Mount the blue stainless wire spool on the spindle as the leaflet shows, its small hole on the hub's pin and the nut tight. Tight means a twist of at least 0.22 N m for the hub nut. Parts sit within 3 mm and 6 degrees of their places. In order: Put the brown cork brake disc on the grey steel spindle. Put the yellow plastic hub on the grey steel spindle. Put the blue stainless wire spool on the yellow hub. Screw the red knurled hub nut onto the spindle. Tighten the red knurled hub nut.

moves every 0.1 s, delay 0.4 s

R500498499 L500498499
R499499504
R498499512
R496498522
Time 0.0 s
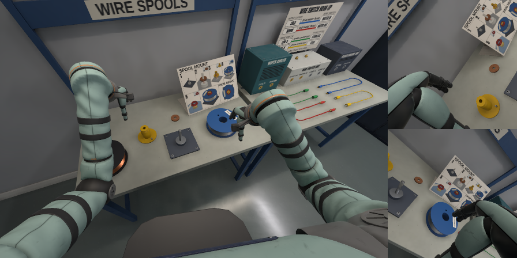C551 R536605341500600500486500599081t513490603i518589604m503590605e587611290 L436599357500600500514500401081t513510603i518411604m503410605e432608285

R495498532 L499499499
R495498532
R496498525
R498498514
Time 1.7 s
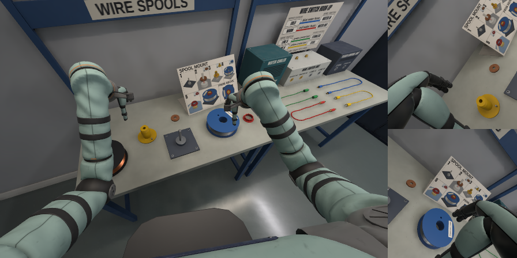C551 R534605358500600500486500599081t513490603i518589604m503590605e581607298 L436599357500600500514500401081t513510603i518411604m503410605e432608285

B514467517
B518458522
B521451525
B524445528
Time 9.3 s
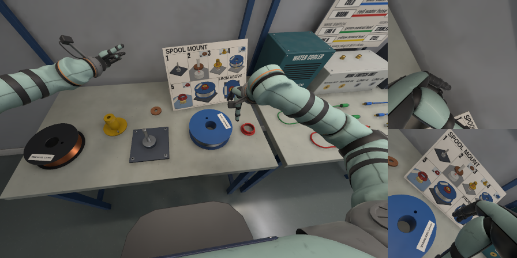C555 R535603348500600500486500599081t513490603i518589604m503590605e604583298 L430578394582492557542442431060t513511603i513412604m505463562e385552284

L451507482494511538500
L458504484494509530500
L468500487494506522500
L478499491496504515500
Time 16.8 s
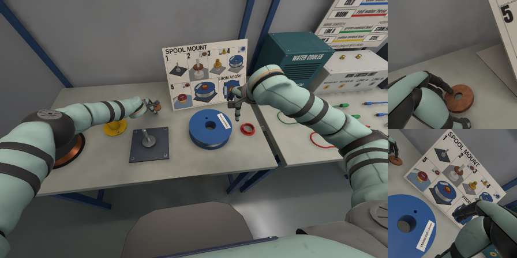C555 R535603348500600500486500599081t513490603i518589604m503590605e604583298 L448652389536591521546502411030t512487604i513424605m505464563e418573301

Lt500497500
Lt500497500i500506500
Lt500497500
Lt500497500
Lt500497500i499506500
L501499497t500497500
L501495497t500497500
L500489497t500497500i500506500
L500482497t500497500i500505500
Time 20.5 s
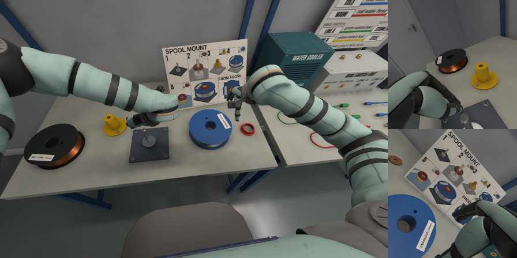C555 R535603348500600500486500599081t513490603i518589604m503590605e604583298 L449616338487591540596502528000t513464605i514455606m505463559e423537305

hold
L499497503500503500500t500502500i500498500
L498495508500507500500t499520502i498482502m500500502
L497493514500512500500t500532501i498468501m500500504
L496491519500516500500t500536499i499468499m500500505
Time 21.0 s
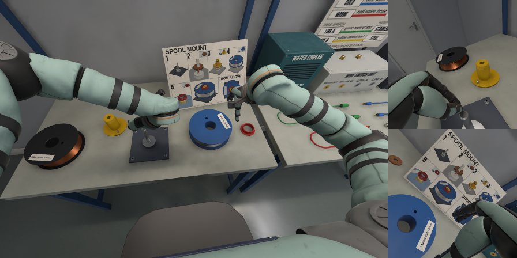C555 R535603348500600500486500599081t513490603i518589604m503590605e604583298 L449619338486591540595501530000t513464605i514454606m505463558e423539306

L495491523500518500500m500500503
L495492524500518499500t500513498
L495494524501519499500i500497499
L495496524501519500500t500501500
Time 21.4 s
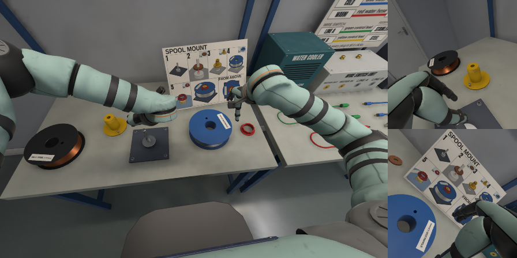C555 R535603348500600500486500599081t513490603i518589604m503590605e604583298 L449617343492591541599502517023t512484607i512433608m505464560e422537305

L495499525501519500500e491499497
L495502525501519500500e491501497
L495504525501519499500
L495506525500519499500
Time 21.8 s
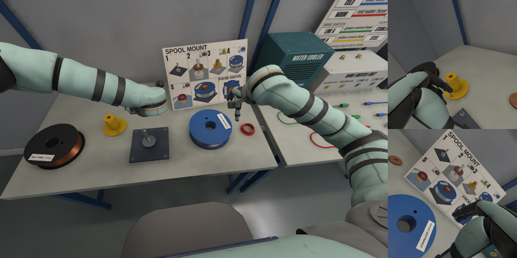C555 R535603348500600500486500599081t513490603i518589604m503590605e604583298 L447615354504591542599501489048t513502604i513419605m505464562e418534304

L495510524500519500500
L495512524501519500500
L495516525501519499500
L496519525501519499500
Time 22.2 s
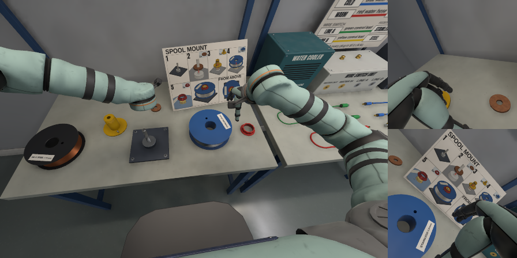C555 R535603348500600500486500599081t513490603i518589604m503590605e604583298 L446616364514591540593501464048t513502605i513419605m505464562e413535302

L496522525501519499500
L495525525501519499500
L496527524501518499500
L496527522500517499500
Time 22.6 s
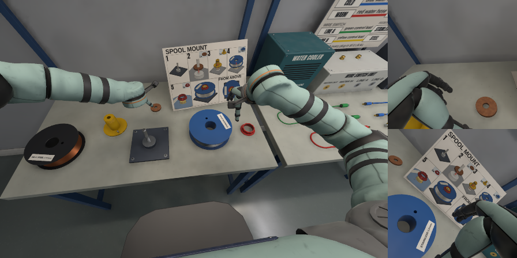C555 R535603348500600500486500599081t513490603i518589604m503590605e604583298 L444624377526591532577501436048t513502605i513419605m505464562e409542302

L497522518500514499500
L498515513501510500500
L498508506502506500500
L499501501
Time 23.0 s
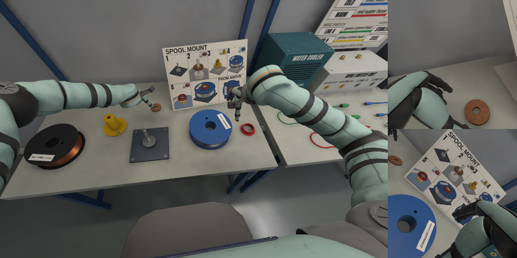C555 R535603348500600500486500599081t513490603i518589604m503590605e604583298 L443635387534591523556500417048t513502605i513419605m505464562e410554302

hold
hold
L500499498
hold
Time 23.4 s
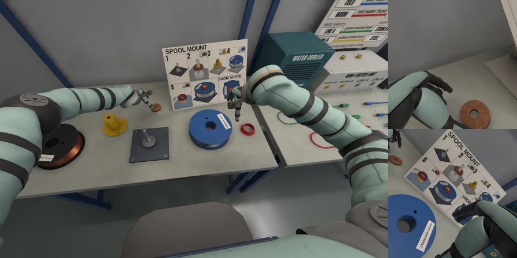C555 R535603348500600500486500599081t513490603i518589604m503590605e604583298 L442642392537591519545501411048t513502605i513419605m505464562e416563303

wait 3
L503504498
L505510499
L506514501500499500500
L508517502
L508516501
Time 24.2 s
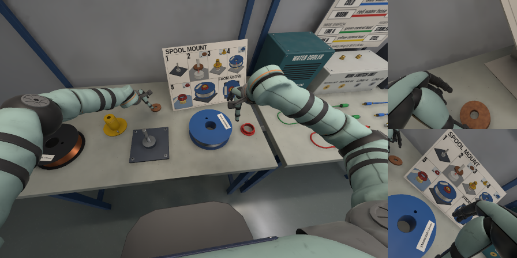C555 R535603348500600500486500599081t513490603i518589604m503590605e604583298 L442642393537591520545501411048t513502605i513419605m505464562e416563303

L506513501
L503509500
L501505498
L500501498
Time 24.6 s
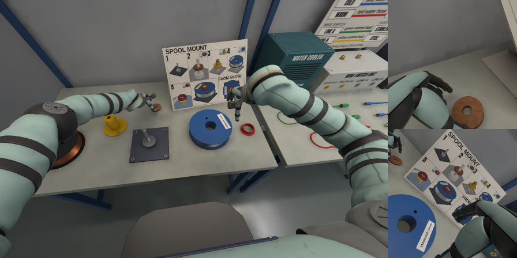C555 R535603348500600500486500599081t513490603i518589604m503590605e604583298 L445648394537591519545500411048t513502605i513419605m505464562e422570303

hold
L500499497
Lt500499500
hold
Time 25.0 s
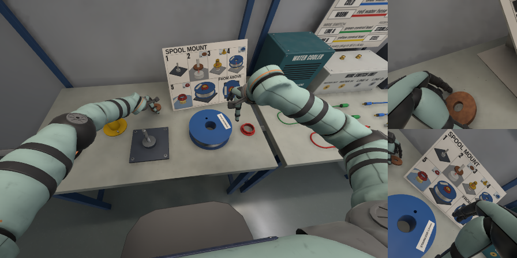C555 R535603348500600500486500599081t513490603i518589604m503590605e604583298 L447653395537591520545501411048t513502605i513419605m505464562e428577302

hold
L500500498
L500501498t499499500
L501502497
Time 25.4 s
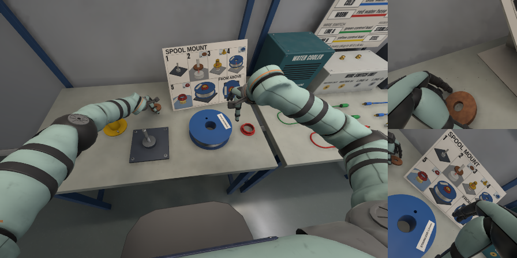C555 R535603348500600500486500599081t513490603i518589604m503590605e604583298 L447653395537591520546500411048t513502605i513419605m505464562e429577302

hold
hold
hold
L501500498t499496500i500503500
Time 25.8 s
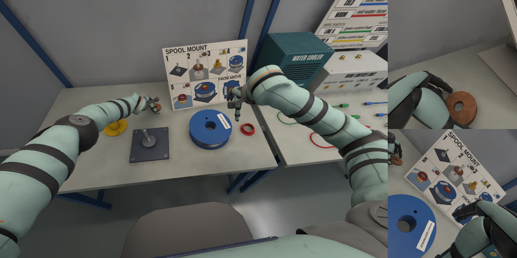C555 R535603348500600500486500599081t513490603i518589604m503590605e604583298 L447654395537591519546500411048t513502604i513419605m505464562e429578302

Lt499495500i500505500
Lt499495500
Lt500494500i500505500
L500500498t499494500i500505500
Lt499494500i500505500
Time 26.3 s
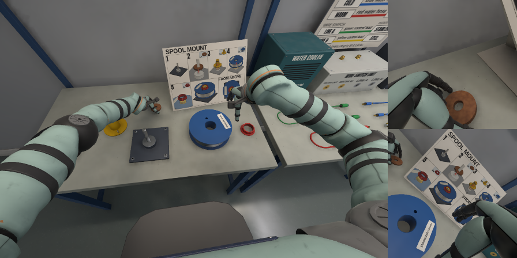C555 R535603348500600500486500599081t513490603i518589604m503590605e604583298 L447653395538591519546500411047t513501604i513420605m505464562e429577302

Lt499494500i500505500
Li500506500
Lt499494500
Lt499494500i500506500
